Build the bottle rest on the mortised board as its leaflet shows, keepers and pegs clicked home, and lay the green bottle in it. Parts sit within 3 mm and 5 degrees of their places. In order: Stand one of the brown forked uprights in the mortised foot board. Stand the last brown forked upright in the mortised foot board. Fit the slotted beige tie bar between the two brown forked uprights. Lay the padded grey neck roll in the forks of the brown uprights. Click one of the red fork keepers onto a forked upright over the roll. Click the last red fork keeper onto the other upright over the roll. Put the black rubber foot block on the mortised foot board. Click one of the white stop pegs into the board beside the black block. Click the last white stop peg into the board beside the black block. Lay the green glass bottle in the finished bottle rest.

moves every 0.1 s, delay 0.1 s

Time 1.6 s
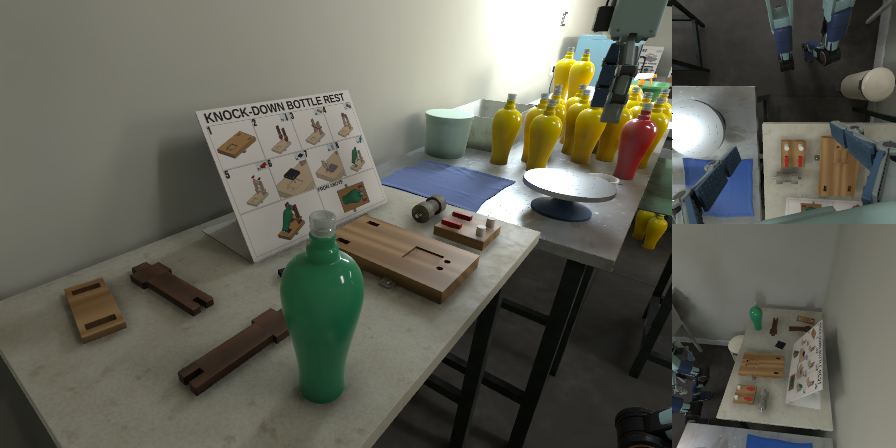C527 R616535427500600499459500409138e660431359

hold
B504501501
B513503505
B525505510
B537508514
B548510518
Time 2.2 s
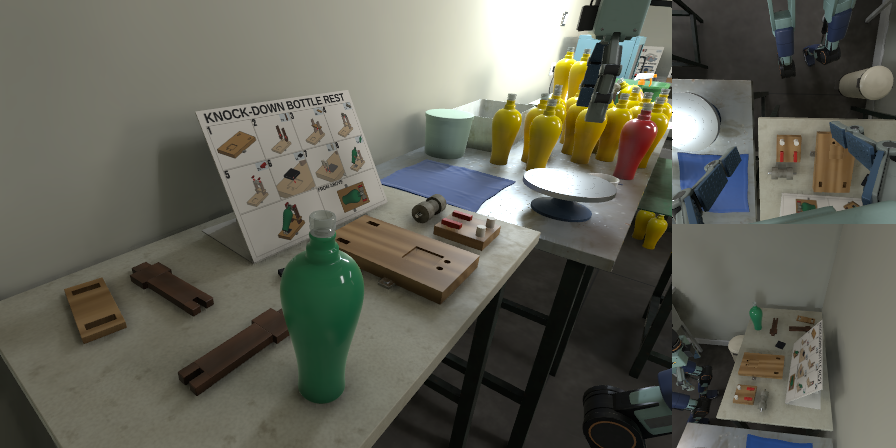C527 R604535428500600500461499408138e650431361

B555512520
B559513522
B560513523
B559513523
B556512521
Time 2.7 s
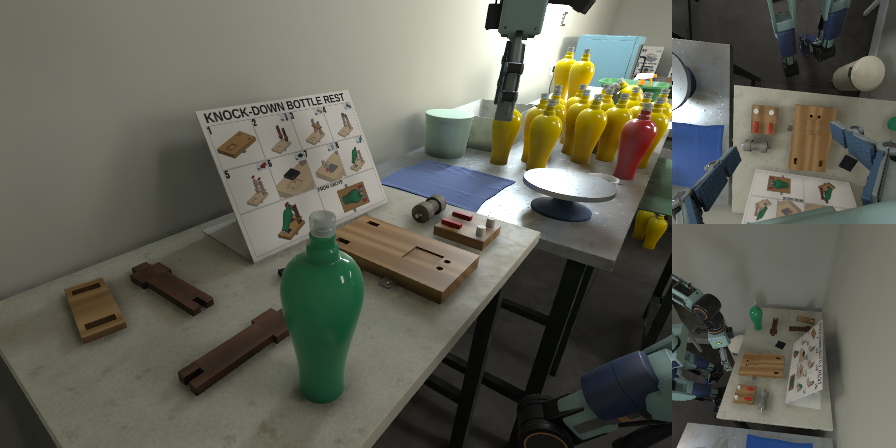C527 R564535427500600500469500405138e616431365

B549511519
B541509516
B530506512
B518504507
B507502502
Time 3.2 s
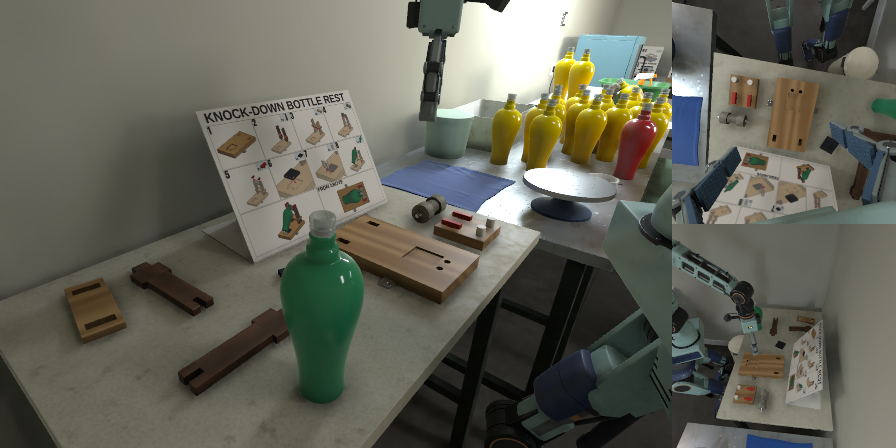C527 R539535425501600500474500403138e594431365

hold
hold
hold
hold
R487498494501506499460
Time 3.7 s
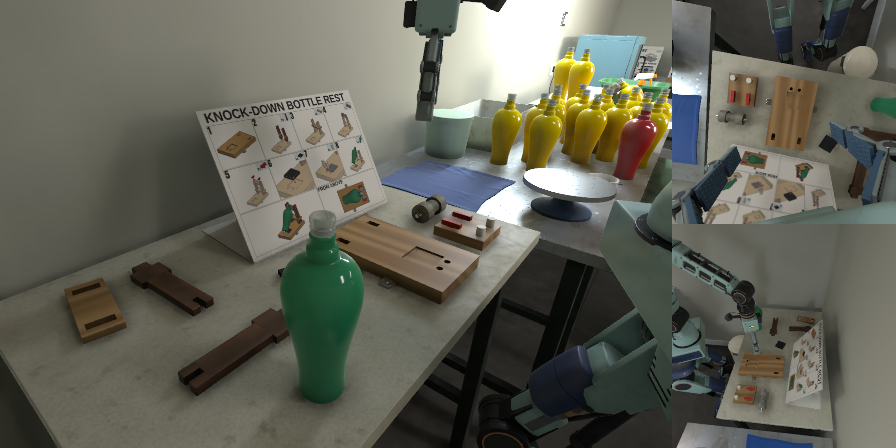C527 R539535425500600500474500403138e594431365

R473496487503512498460
R459495481505517497460
R452494478506521497460
R448493476507523497460
R446493475507523498460
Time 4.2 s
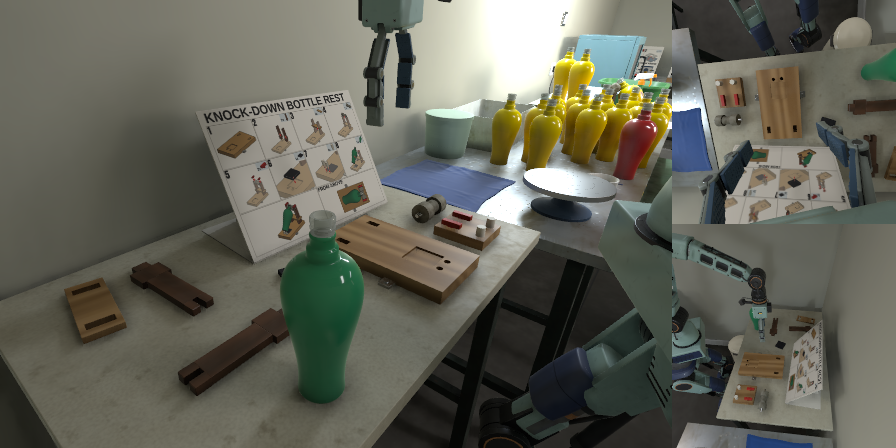C527 R517532416508599508444511418092e582434366

R447493475507523499472
R447494475508524500500
R448497474509524500500
R450501472510525500500
R455509469510525501500
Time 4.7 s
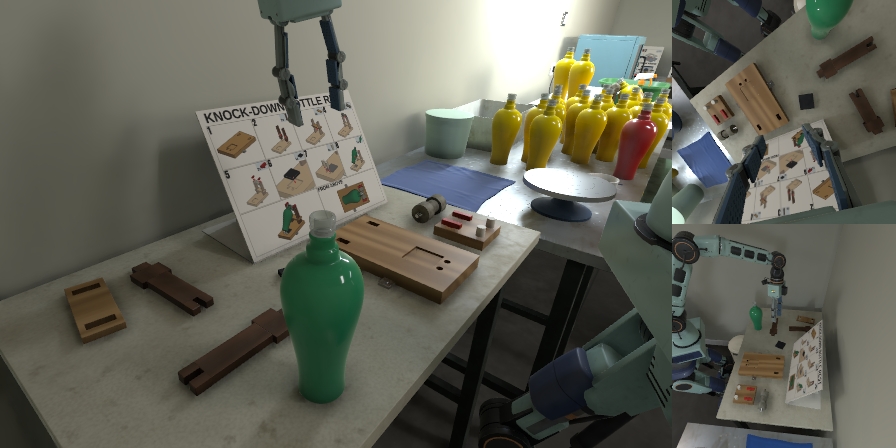C527 R488530402517597518414524454064e558445363

R460517467511525502500
R469526466512525503500
R475535463512524503500
R483541463511522504500
R489545464511521504500
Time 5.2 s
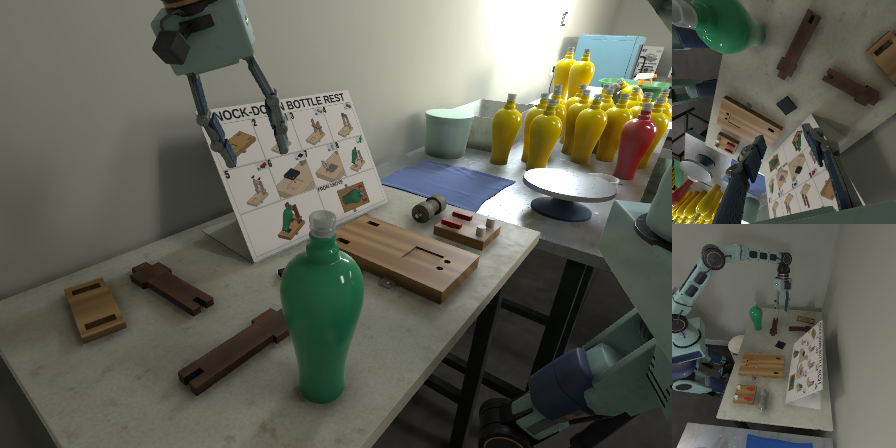C527 R471546383525592530403526503064e538462350

R493545465511520504500
R494546465511520504500
R494547465511519505500
R494547465511519505500
R494545465511518506500
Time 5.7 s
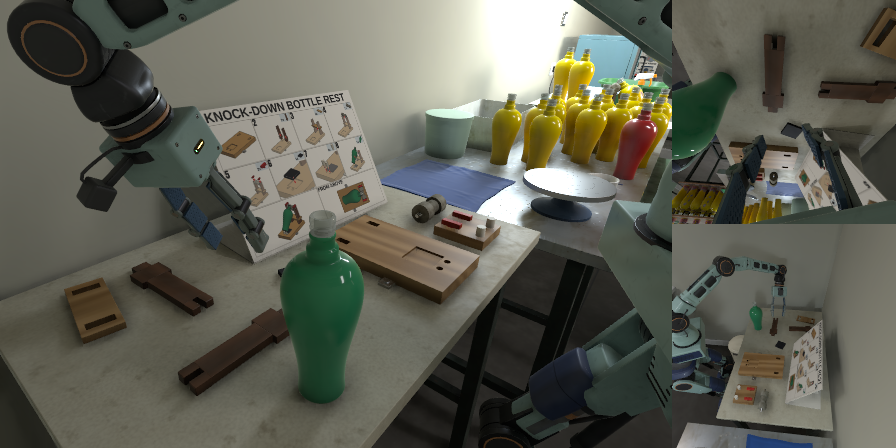C527 R467571364533586539411514543064e527483336

R495543467511517505500
R496536473509513505500
R497527481506509504500
R498513490503505502500
R499506496501503501500
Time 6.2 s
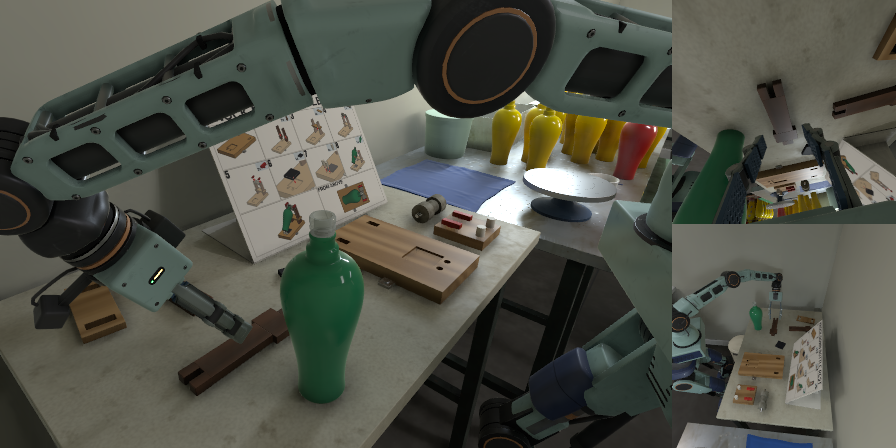C527 R464588351536582544422501563064e523505329

hold
R500500500500500500500
hold
hold
hold
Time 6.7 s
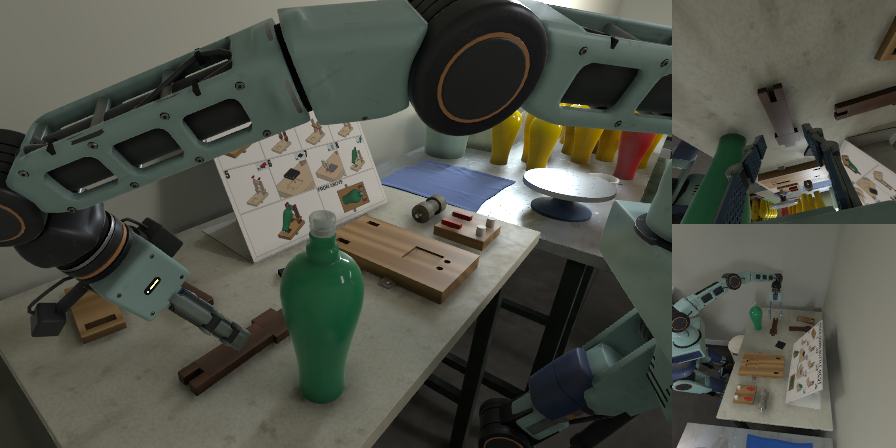C527 R464589351537582544423500564064e522506329

R504507505
R508514509
R508518510
R505519507
R503519504
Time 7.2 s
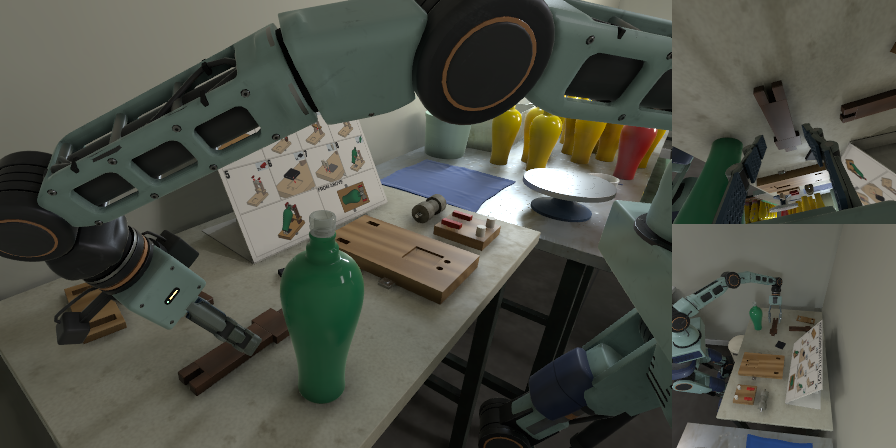C527 R467596355537582544423500564064e523504329

R501515501
R500508500
hold
hold
R500500500500500500465
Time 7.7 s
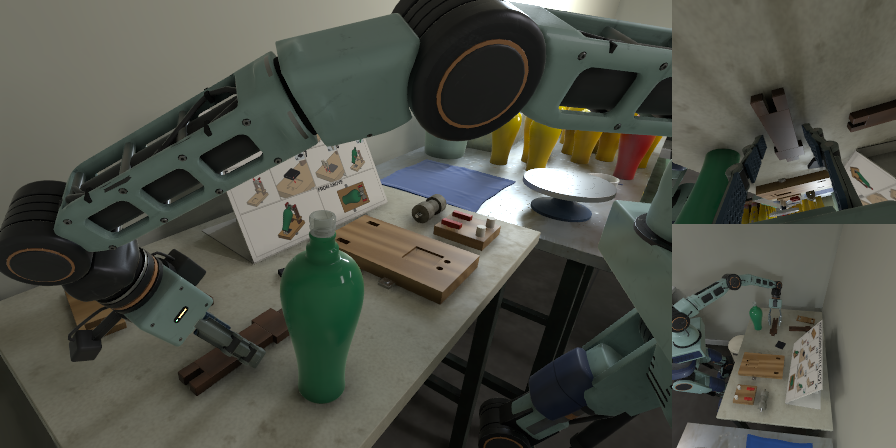C527 R468600355537582544423500564064e522507329

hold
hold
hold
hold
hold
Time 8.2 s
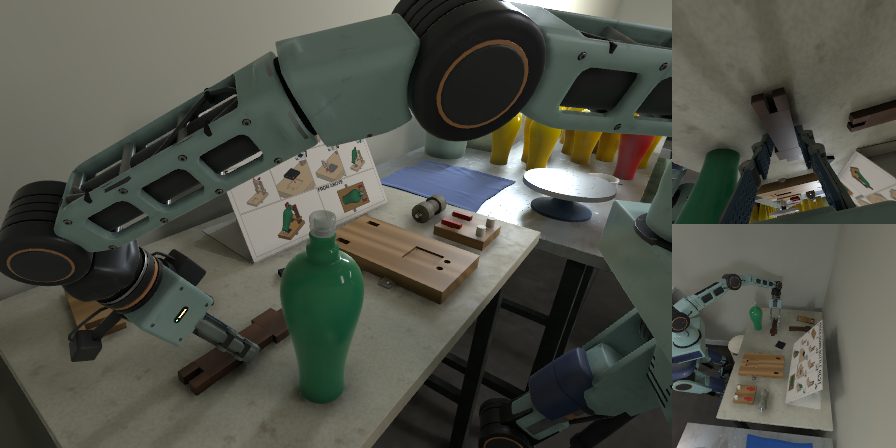C527 R468600355537582544423500564039e522507329

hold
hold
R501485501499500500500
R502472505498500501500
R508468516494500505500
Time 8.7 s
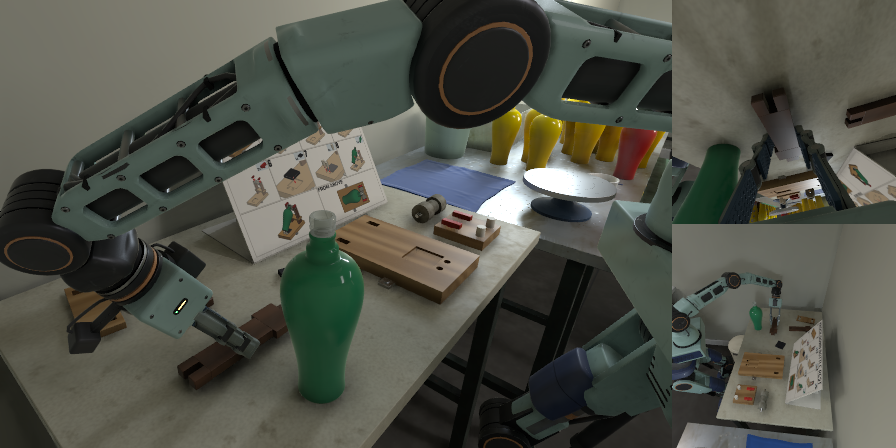C527 R468594356536583543423500564039e523500329

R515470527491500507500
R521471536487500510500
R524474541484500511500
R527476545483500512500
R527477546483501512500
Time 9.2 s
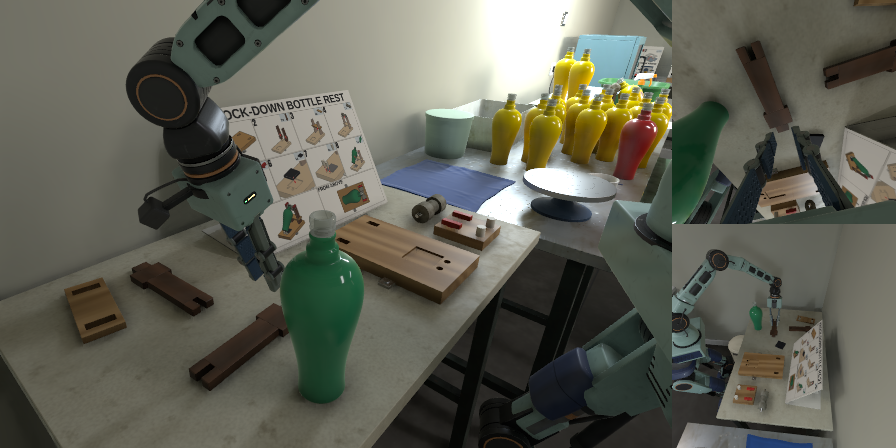C527 R480579376517596521423500563029e539462344

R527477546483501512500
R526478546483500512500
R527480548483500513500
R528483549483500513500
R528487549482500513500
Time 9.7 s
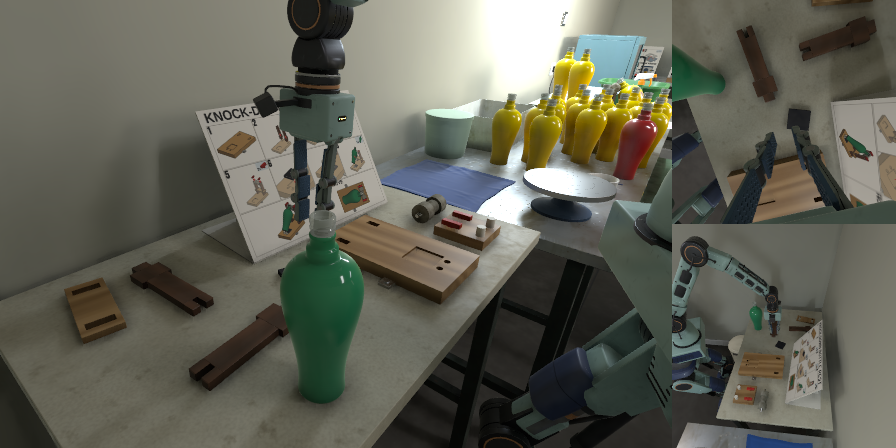C527 R496568401491599490423499564029e561444370

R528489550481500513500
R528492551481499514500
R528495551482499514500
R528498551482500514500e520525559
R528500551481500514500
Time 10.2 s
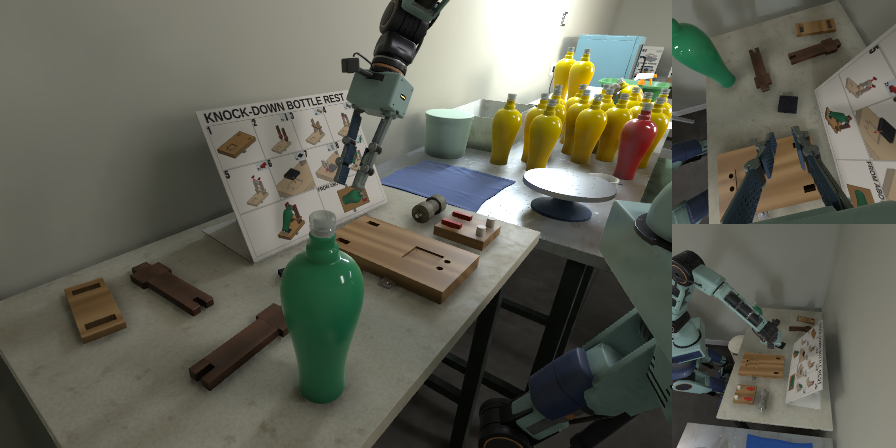C527 R512563428464584458423499564029e575450400

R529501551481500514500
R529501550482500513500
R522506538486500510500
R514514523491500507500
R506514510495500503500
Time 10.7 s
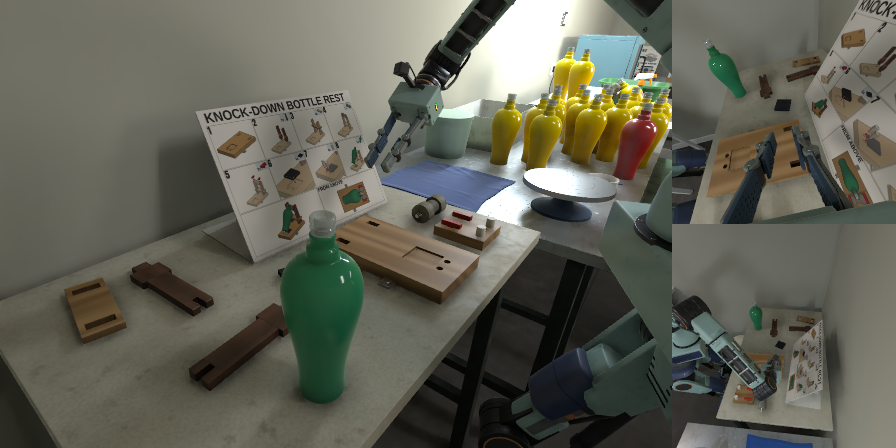C527 R525566450448559438423499564029e586473425

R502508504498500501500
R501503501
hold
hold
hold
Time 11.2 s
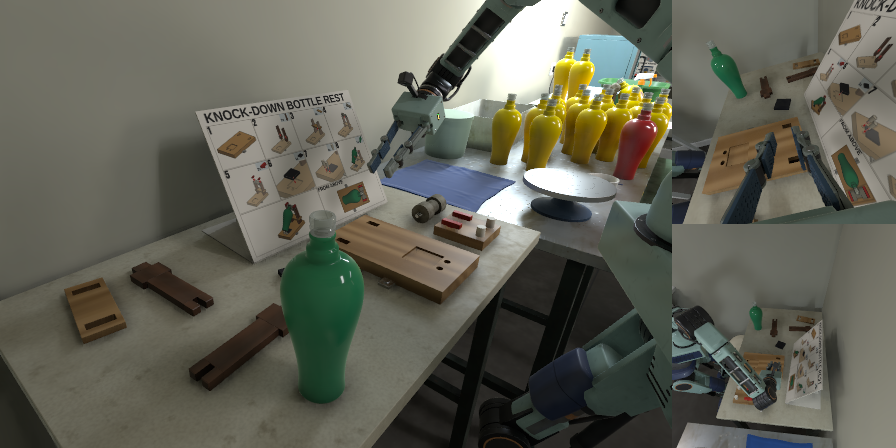C527 R526568451447557437423500564029e586476427

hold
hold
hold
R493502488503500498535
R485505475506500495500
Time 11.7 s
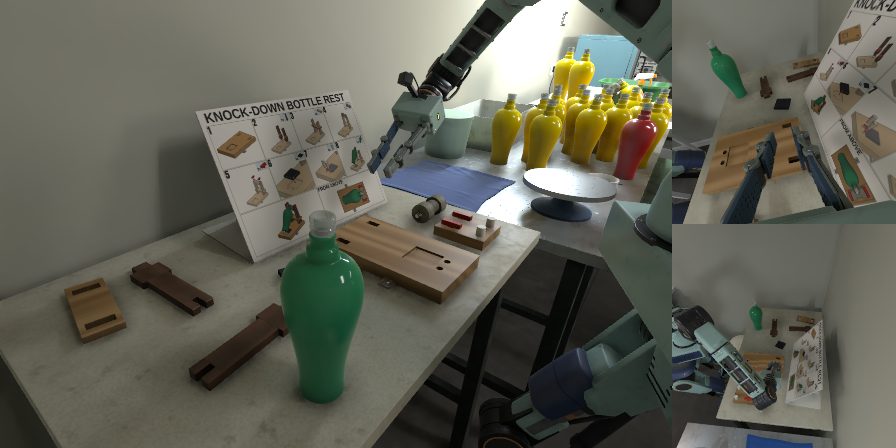C527 R525568449448559438424500564029e585474426

R478507462509500493500
R475509456511500491500
R473508452512500490500
R472509451513500490500
R473509451513500490500
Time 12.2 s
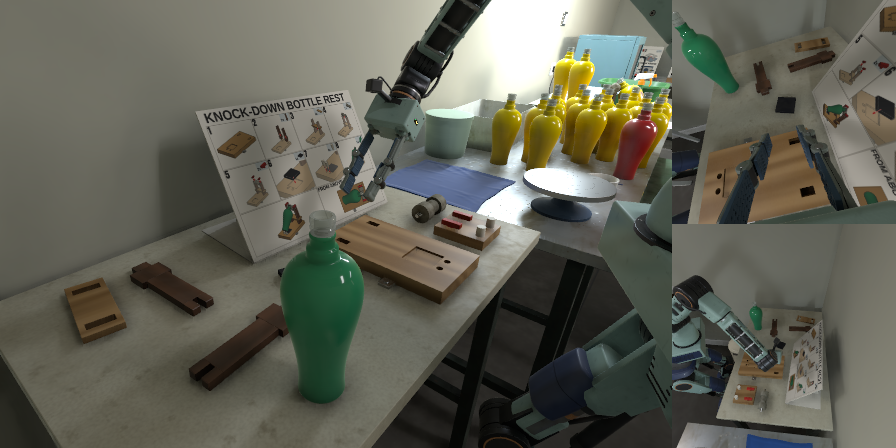C527 R510573426459578452424500564058e574457407

R472509451512500490500
R472508451512499491500
R472509451512500491500
R472509451513500490500
R472509451513500490500
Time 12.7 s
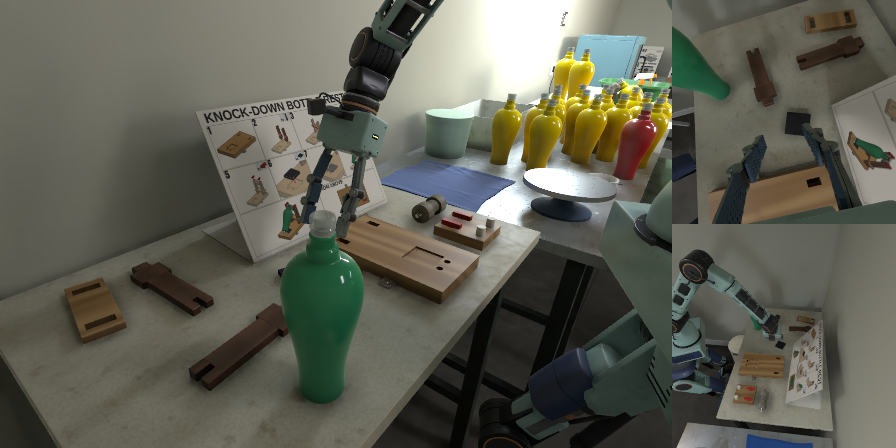C527 R494578399477593472423500564064e560450383

R472508451512500491500
R472508451512500491500
R473509452512500491500
R473509452512500492500
R479506462509500493500
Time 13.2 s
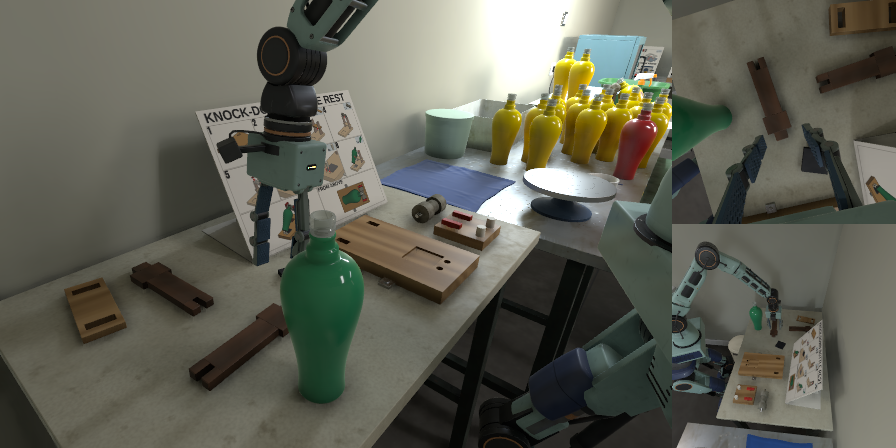C527 R478583373495600493423500564064e545455355

R485504473507500495500
R492503486
R497502494501500499500
R499500499
hold
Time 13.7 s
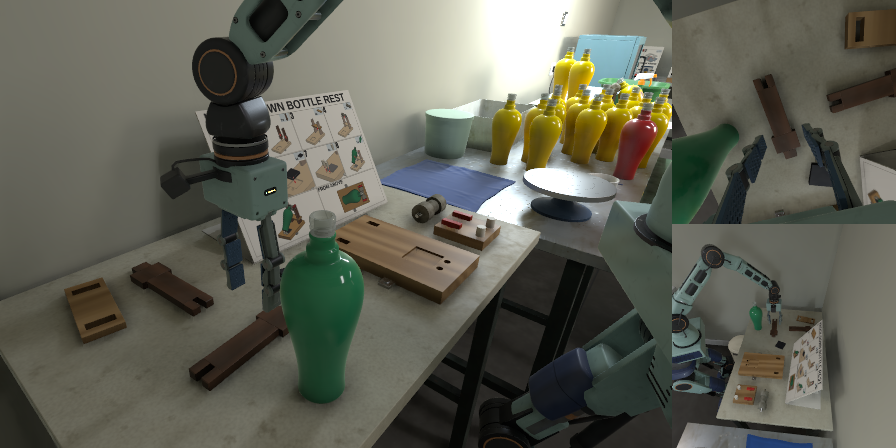C527 R473584366501600500423501564064e540460347

hold
hold
hold
R500486498502500499500
R499472496505500498500
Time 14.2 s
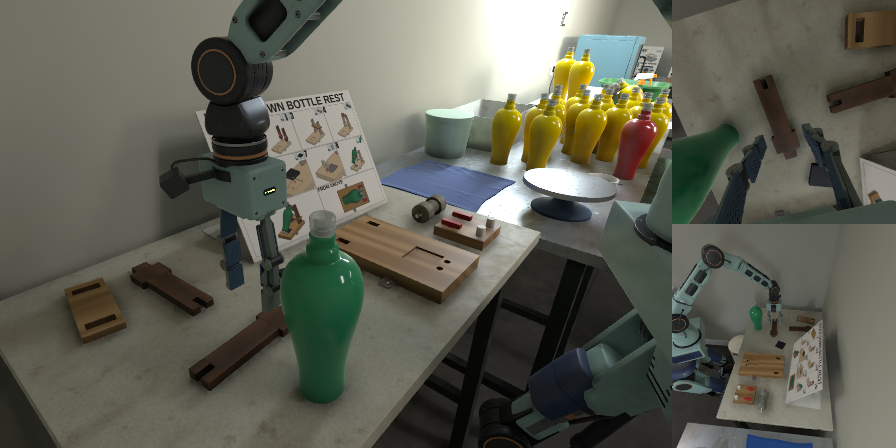C527 R473582366501600501423500564064e541459346

R496462490509498494500
R494462486514497489500
R492481481518497486500
R491507480520496486500
R493533485515497489500
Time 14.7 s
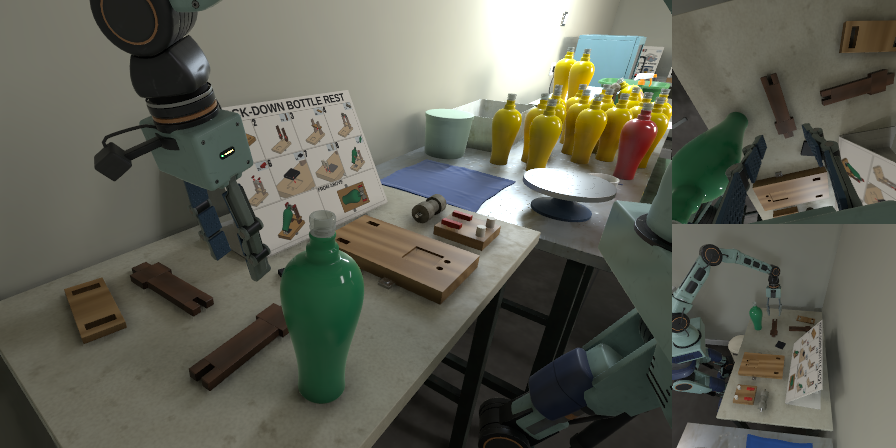C527 R469570358520594527420500560064e536469331

R497547492508498494500
R499543498504499497500
R499532498
R500518499
R501508500
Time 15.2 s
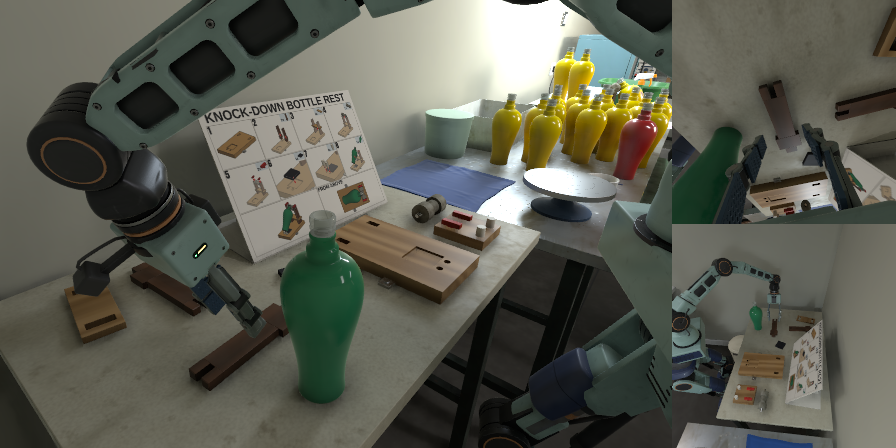C527 R468589355526590534419501558064e529485327

R500502500
hold
hold
hold
hold
